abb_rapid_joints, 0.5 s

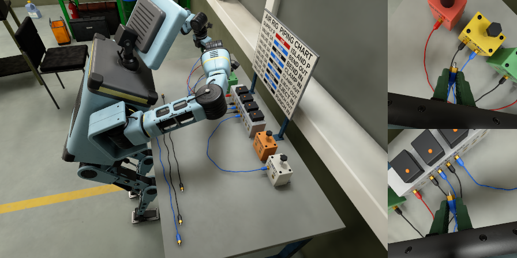R joints 139 9 -90 86 -87 97 -79, 535 -9 167, 23 -12 -97, -43 -90 1, 14. L joints 134 57 -86 104 87 -99 72, 539 334 163, 23 12 -97, 43 -90 -1, 14. Torso joints 355. Base. Camera 191 -851 861, 16 66 -74, 97 -23 0
T_ROB_R: MoveAbsJ [138.7,9.4,-90.4,85.8,-87.2,97.1,-79.0], vmax, fine, tool0;
T_ROB_R: g_MoveTo 14.0;
T_ROB_L: MoveAbsJ [134.4,56.9,-85.8,104.2,86.6,-99.2,71.6], vmax, fine, tool0;
T_ROB_L: g_MoveTo 13.8;
Set_torso [355.2];
Set_base [0.0,0.0,0.0];

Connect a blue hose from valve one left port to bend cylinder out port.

T_ROB_R: MoveAbsJ [133.9,5.2,-91.6,81.0,-92.2,89.9,-96.8], vmax, fine, tool0;
T_ROB_R: g_MoveTo 0.0;
T_ROB_L: MoveAbsJ [130.5,48.2,-87.4,104.3,85.5,-91.2,62.9], vmax, fine, tool0;
T_ROB_L: g_MoveTo 0.0;
Set_base [-0.1,0.1,0.0];
